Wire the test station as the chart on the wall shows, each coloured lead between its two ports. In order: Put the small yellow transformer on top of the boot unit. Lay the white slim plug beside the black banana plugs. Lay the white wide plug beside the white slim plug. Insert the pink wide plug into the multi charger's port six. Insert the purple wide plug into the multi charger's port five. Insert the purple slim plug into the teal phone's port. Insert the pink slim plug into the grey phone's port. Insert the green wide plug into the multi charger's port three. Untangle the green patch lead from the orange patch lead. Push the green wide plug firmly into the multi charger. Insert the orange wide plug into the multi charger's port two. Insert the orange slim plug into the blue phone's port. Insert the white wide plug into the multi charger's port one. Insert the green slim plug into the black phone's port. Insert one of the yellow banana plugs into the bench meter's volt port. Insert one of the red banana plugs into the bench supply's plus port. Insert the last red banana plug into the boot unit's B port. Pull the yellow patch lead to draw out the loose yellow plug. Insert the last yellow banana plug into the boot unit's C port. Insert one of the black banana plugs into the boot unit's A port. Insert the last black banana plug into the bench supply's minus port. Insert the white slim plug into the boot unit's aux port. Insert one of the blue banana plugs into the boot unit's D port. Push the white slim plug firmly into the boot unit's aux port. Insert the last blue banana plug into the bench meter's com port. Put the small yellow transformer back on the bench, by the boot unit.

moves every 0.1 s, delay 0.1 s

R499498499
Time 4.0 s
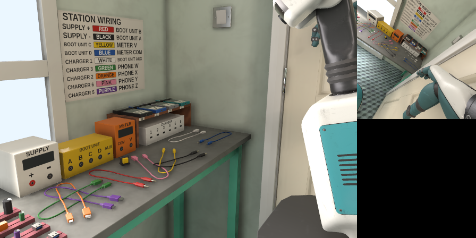C513 R618495481500600500418500557096t515488623i521606624m504606625r487607622l472604602e679509442

B501501504
B505504514
B509508528
B514512542
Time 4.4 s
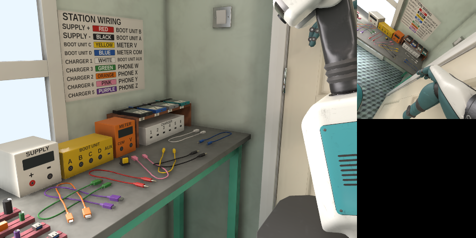C513 R614495482499600500417500555096t515488623i521606624m504606625r487607622l472604602e677509443

B517515553
B521518564
B523521571
B524522574
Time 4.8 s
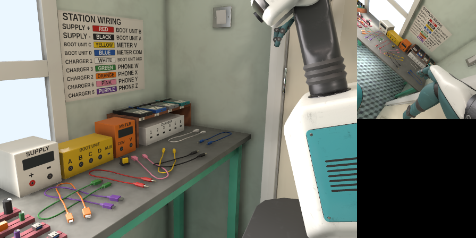C513 R585495482500600500409500541096t515488623i521606624m504606625r487607622l472604602e656509453

B523522575
B523522575
B522521571
B520518563
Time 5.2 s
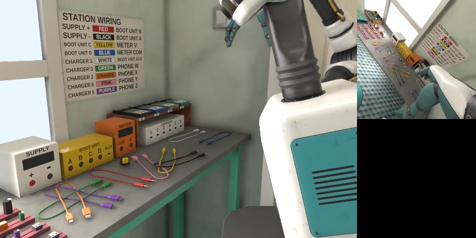C513 R547495474500600500402500520096t515488623i521606624m504606625r487607622l472604602e623509462

B517515552
B513511541
B509507527
B504503513
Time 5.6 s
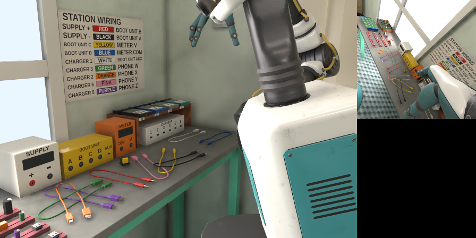C513 R524495465500600500400500505096t515488623i521606624m504606625r487607622l472604602e599509464

hold
hold
hold
hold
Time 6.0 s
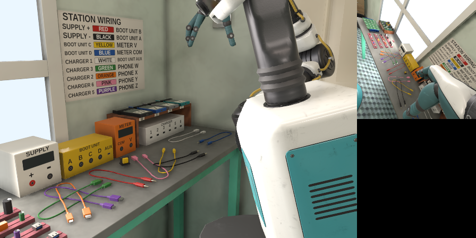C513 R523495464500600500400500504096t515488623i521606624m504606625r487607622l472604602e595510465

hold
R500496499
R502492499e499498505
R502488499e500494507
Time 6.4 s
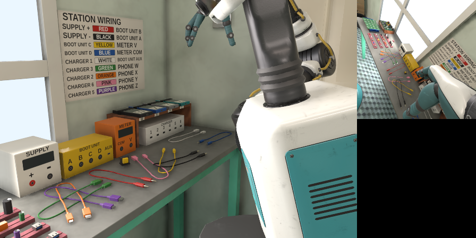C513 R522495464500600500400500504096t515488623i521606624m504606625r487607622l472604602e595509464

R503483498500500501500e500489509
R502480498e500485509
R501475498e502479507
R500471498e503472504
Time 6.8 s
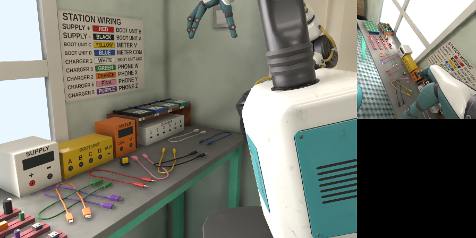C513 R524488464499600500400499504096t515488623i521606624m504606625r487607622l472604602e597504465

R500469498e504469502
R500471498e503473504
R500473499e502475506
R499475499e501478507
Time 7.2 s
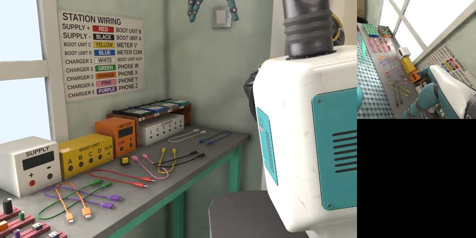C513 R524477464499600500400499504096t515488623i521606624m504606625r487607622l472604602e599491465

R499476499e500480509
R499475498e501478507
R499475498e500478507
R499475498e501477506
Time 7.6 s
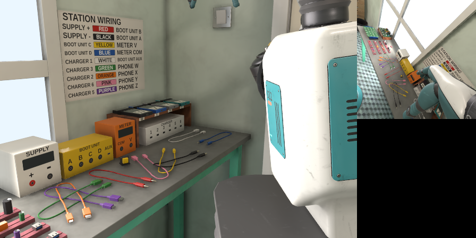C513 R524468464499600500400499504096t515488623i521606624m504606625r487607622l472604602e601481466

R498476499e500479507
R498477499e500480507
R498477499e499480507
R498475498e501477505
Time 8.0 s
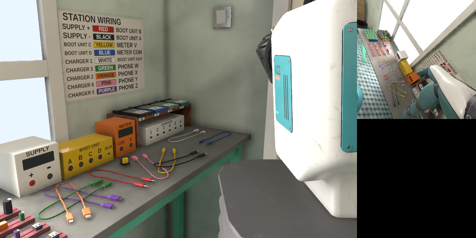C513 R524460464499600500400499504096t515488623i521606624m504606625r487607622l472604602e602471467

R498475498e500478505
R498475498e501477504
R498476498e500479505
R498477499e499480506
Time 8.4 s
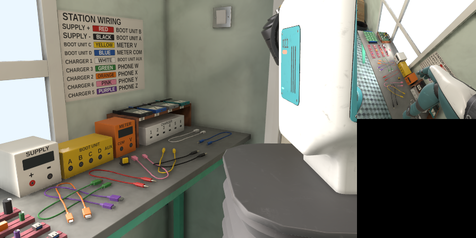C513 R524450464499600500400499504096t515488623i521606624m504606625r487607622l472604602e603461467

R498478499e498482507
R498477499e499479504
R498477498e499479504
R498476498e499479504
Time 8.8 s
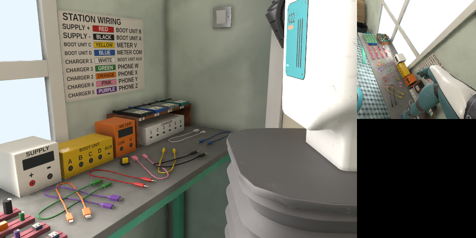C513 R524442464499600500400499504096t515488623i521606624m504606625r487607622l472604602e604452467

R497477498e498480506
R497477498e498480506
R497477498e498480506
R498477499e498481506
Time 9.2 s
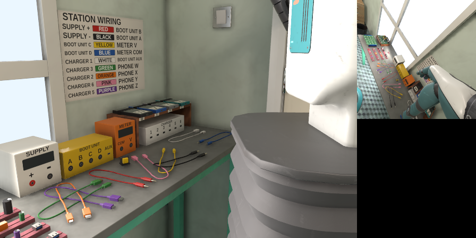C513 R523434464499600500400499504096t515488623i521606624m504606625r487607622l472604602e604442467

R498478499e497482506
R498479498500500499500e497483506
R497478498e497482507
R497479498e494487511
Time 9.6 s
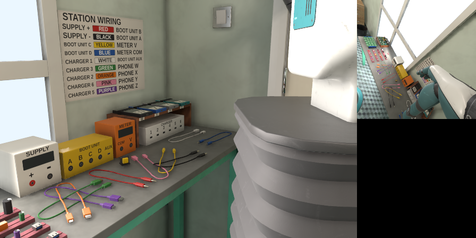C513 R523426464500600500400500504096t515488623i521606624m504606625r487607622l472604602e605433468

R498482498e491493515
R498487499e492498513
R498492499e495500508
hold
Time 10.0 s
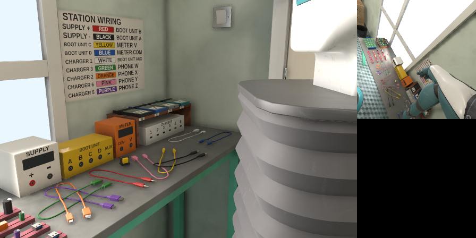C513 R523420464500600500400500504096t515488623i521606624m504606625r487607622l472604602e603428471

hold
hold
R497497498
R494499500500501500500
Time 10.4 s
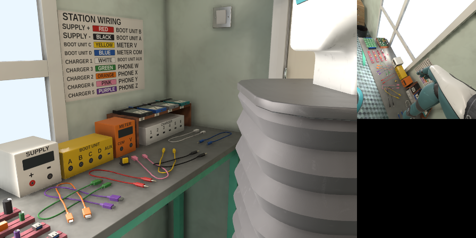C513 R523420464500600500400500504096t515488623i521606624m504606625r487607622l472604602e603428471

R488501502500502499500
R482504504499503499500
R476507506499503498500
R471511507499504498500
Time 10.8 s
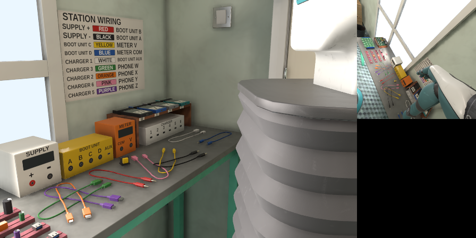C513 R519422466501600499400501507096t515488623i521606624m504606625r487607622l472604602e600427472

R465514508498505497500
R460518509498507498500
R456523509498507498500
R453529509498508498500
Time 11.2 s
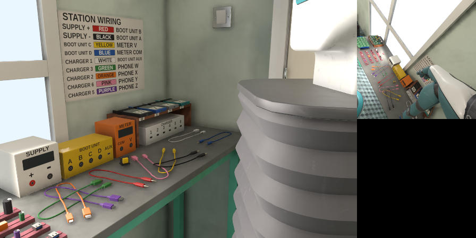C513 R505429469504600496401505514096t515488623i521606624m504606625r487607622l472604602e591428477

R450535509497509497500
R449542508496509498500
R448548505496510499500
R448555503496511499500
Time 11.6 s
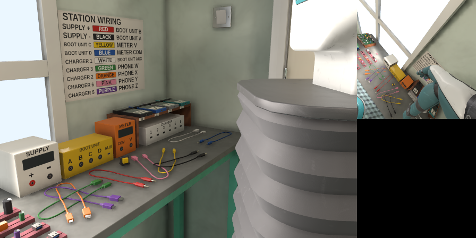C513 R487444473507599490404509525096t515488623i521606624m504606625r487607622l472604602e577434484

R450561501495512499500
R454568498494512499500
R459574495493513500500e467555505
R465578493494514500500e476557500
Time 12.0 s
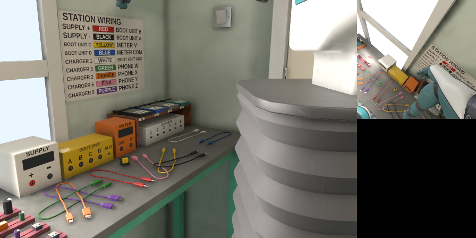C513 R469469473507598481409514539096t515488623i521606624m504606625r487607622l472604602e561450488

R472582490493515500500
R479582489493516501500
R486579489494516502500
R490572492496514504500
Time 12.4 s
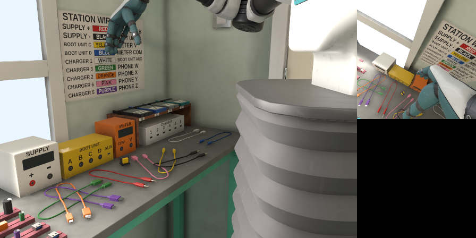C513 R459501469502596471419519555096t515488623i521606624m504606625r487607622l472604602e554473487

R493563495499513506500
R496555499502512507500
R500549500503511507500
R503543500504509506500
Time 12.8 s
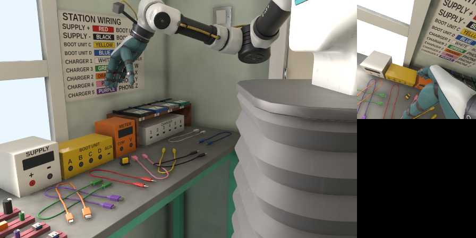C513 R456526468490595470428514568096t515488623i521606624m504606625r487607622l472604602e556496479

R506540500505509506500
R508538499505509505500
R511535498505508504500
R513531497505507504500
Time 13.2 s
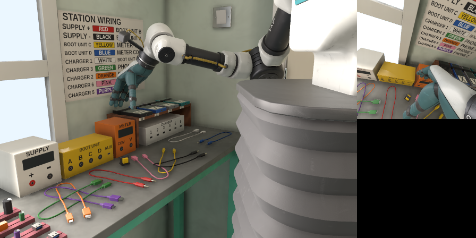C513 R458541469480595477436505577096t515488623i521606624m504606625r487607622l472604602e563512469

R515528496506507503500
R516526496506506503500
R515522495505506502500
R515520495504505501500
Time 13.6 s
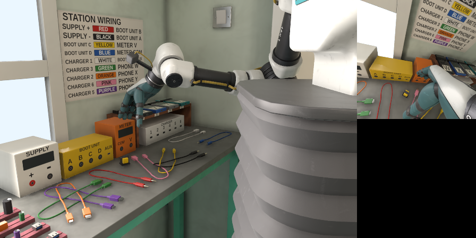C513 R464553468474595486443496582096t515488623i521606624m504606625r487607622l472604602e570522459

R513516495504504501500
R512513495504503501500
R510510495503503501500
R508508496502502500500
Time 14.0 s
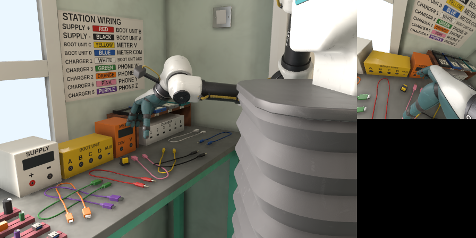C513 R469559467471595492447491584096t515488623i521606624m504606625r487607622l472604602e576527451

R505505497502501500500
R502502498501501500500
hold
R500499499
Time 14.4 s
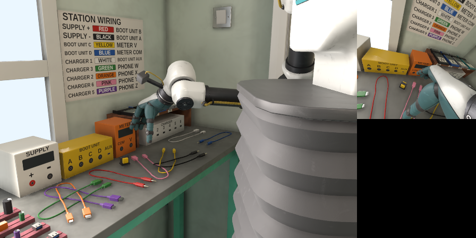C513 R471561467471596494449490585096t515488623i521606624m504606625r487607622l472604602e578529447

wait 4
R499497498
R498497498
hold
R499499498
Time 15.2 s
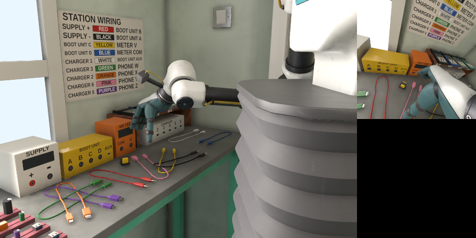C513 R471561466471596494449490585096t515488623i521606624m504606625r487607622l472604602e578529447

hold
hold
hold
Ri498500500m500488501r500494501l500499501
Ri496500500m500457488r500467498l502482507
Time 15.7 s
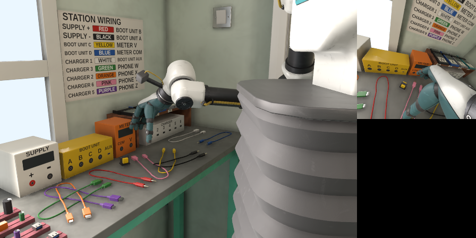C513 R471561466471596494449490585096t515488623i521606624m504606625r487607622l472604602e578529447

Ri495500500m501442464r502439474l505451500
Rm502457455r502446453l507438474
Ri498500500m502481466r504471452l505458454
Rm501496486r502495473l504485462
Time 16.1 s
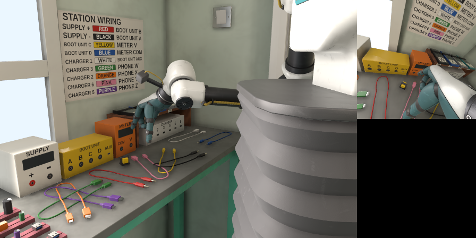C513 R471561466471596494449490585074t515488623i516605624m505548592r489546596l475553601e578529447

Rm500498493r500499489
Rr500500495l501501494
R497501500t500510501i500490501m500500497l500501496
R493505503t500512501i500489501
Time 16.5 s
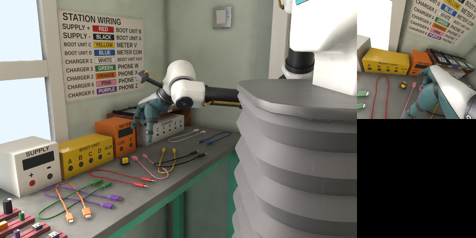C513 R471561466471596494449490585072t515488623i515606624m506543576r490540568l479538563e578529447

R487513506t500513501i500487500
R479523510t500510496i500487489
R475530512t500511490i500486484
R475532512t501512483i501489485
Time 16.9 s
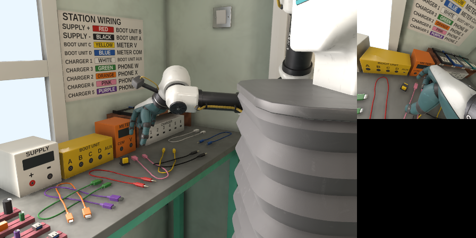C513 R467566469471596494449490585048t515503624i515587623m506544575r490540566l479539560e573531444

R481529510t501510486i501491492
R488521506t500508492i500497498
R495513502t499503497i500497499
Rt500503499i500499500
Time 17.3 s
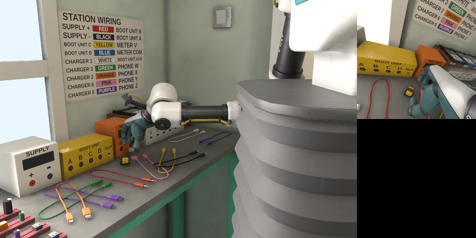C513 R459578473471596494449490585027t516517607i516574608m506544575r490540566l479539560e565535439

Rt500503499i500496499m500500499r500500499l500500499
Rt500501500i500499500r500499500
Rt500502499i500497499r500500499
R499500499t501500500i500501500r500500501
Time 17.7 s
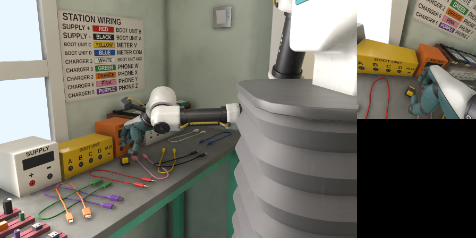C513 R458579473471596494449490585023t516520606i517572607m506544574r490540566l478539559e564535438

R496509498m500500501
R492518497l500500501
R493521497
R497518498
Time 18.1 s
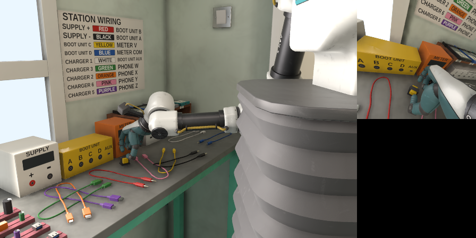C513 R456584472471596494449490585023t517521606i517573607m506544575r490540567l478539560e562536436

R500512499
R500507499
hold
R501504498
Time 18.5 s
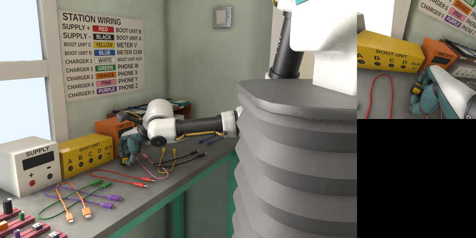C513 R456588472471596495449489585023t517521606i517573607m506544573r490540567l478539560e561537434

hold
Rt500505500i500496500
hold
Ri500496500
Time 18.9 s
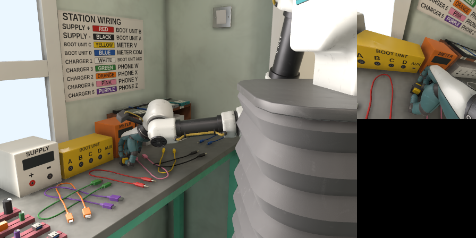C513 R456588472471596495449489585020t517523606i517571607m506544573r490540567l478539560e560537434

Rt500502500i500496500
Ri500496500
Rt500502500i500496500
Rt500503500i500496500
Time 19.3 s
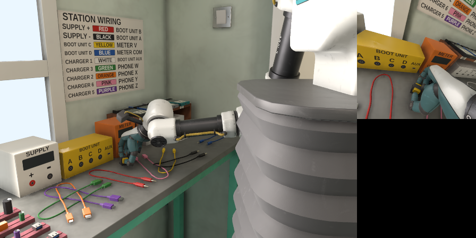C513 R456588472471596495449489585014t517526606i517566607m506544573r490540567l478539560e560537434

Rt501503500i501496500
R501503498500500500500t501503500i501495500m500500502
Rt500499500i500499500
Rt500501499i500498499m500500501r500500498l501500499
Rt500504498i500496497m500500498r500500497l501500497
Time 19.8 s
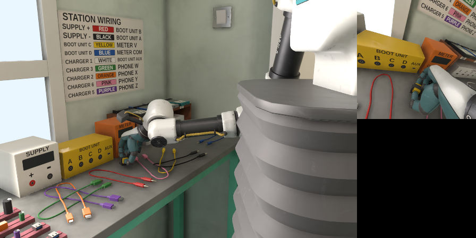C513 R456588472471595495449489585010t517528606i518563608m506544573r490540567l478539560e561537434

R501502498t501506498i501495497m500500497r500500497
R501499499t500505498m500500497r500500497l501500497
R500494499t500506498i501494498m500500497r500500497
R500487500m500500497r500500497l501500498
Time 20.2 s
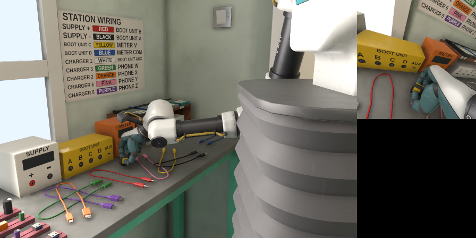C513 R456588472471596495449489585009t518529606i518563607m506544569r490540563l479539557e561537434

R500485499m500500497r500500497l500500498
hold
R500495499m500500497r500501497l500500498
hold
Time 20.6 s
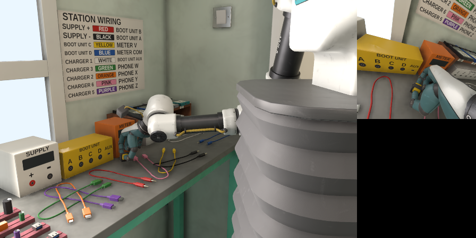C513 R456584472471595495449489585009t517530607i518563607m506544566r490540560l479539554e562536435

Rm500501498r500501498l500501498
R500498499
R500492499
R499484498m500500499r499501499l500501499
